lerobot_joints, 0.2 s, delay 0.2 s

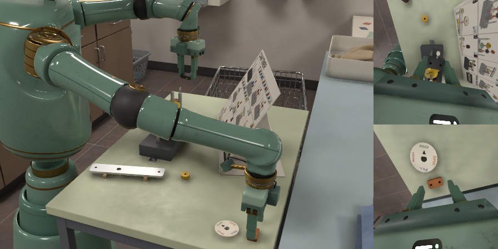R joints 84 58 -94 44 -109 88 -3, 517 -588 33, 0 0 -100, 60 80 0, 58. L joints 102 11 -86 85 132 -117 -24, 492 6 207, 0 0 -100, 67 -74 0, 40. Torso joints 308. Base. Camera 189 -1278 662, 20 87 -44, 97 -23 0
{"right_j1.pos": 84.3, "right_j2.pos": 58.0, "right_j3.pos": -94.0, "right_j4.pos": 44.4, "right_j5.pos": -109.4, "right_j6.pos": 87.7, "right_j7.pos": -2.9, "right_grip.pos": 53, "left_j1.pos": 101.7, "left_j2.pos": 11.0, "left_j3.pos": -85.7, "left_j4.pos": 84.7, "left_j5.pos": 131.9, "left_j6.pos": -117.1, "left_j7.pos": -24.4, "left_grip.pos": 36, "t1.pos": 308.1, "forward.pos": 0.0, "left.pos": 0.0, "turn_left.pos": 0.0}

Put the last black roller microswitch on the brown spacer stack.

{"right_j1.pos": 84.3, "right_j2.pos": 58.1, "right_j3.pos": -94.0, "right_j4.pos": 44.4, "right_j5.pos": -109.4, "right_j6.pos": 87.7, "right_j7.pos": -2.9, "right_grip.pos": 53, "left_j1.pos": 106.4, "left_j2.pos": 2.3, "left_j3.pos": -89.0, "left_j4.pos": 87.5, "left_j5.pos": 134.6, "left_j6.pos": -111.8, "left_j7.pos": -7.2, "left_grip.pos": 26, "t1.pos": 308.1, "forward.pos": 0.1, "left.pos": 0.0, "turn_left.pos": 0.0}
